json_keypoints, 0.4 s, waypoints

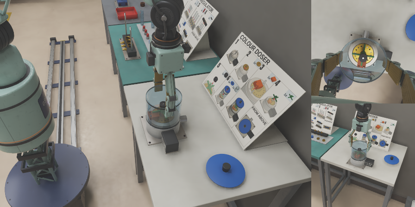R 630 -302 153, 0 0 -100, 3 -100 0, 133. Base. Camera 426 -978 786, 18 71 -68, 97 -24 1
{"arm": {"points": [630.5, -301.8, 273.0, 628.0, -225.5, 152.8, 631.9, -378.6, 153.1]}, "base": [0.0, 0.0, 0.000]}

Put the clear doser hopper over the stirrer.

{"arm": {"points": [630.3, -301.7, 270.3, 628.2, -237.1, 150.2, 631.5, -366.9, 150.5]}}
